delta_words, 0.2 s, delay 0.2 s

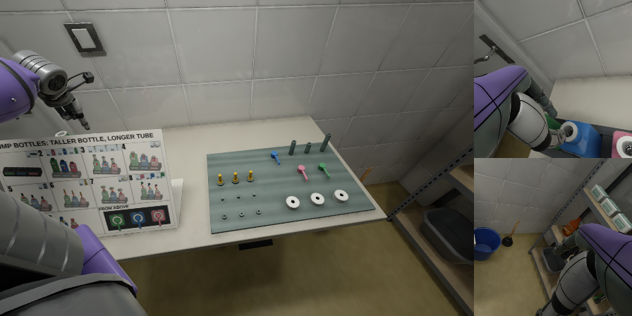R 543 150 -26, 0 100 0, 60 0 80, 96, tips 15 -12 123, 21 106 124, 4 106 125, -13 107 122. L -502 358 509, 1 100 2, 74 1 -67, 10, tips 15 -29 124, 16 -65 125, 6 -43 74, -10 -40 66. Base. Head 37 46. Camera 560, 0 71 70, 100 0 0

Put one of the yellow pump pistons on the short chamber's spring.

R down 2 tipaway 0 L right 101 down 7 away 4 cw 10 open 1t500500500i500500500m500499500r500500500 B500500500
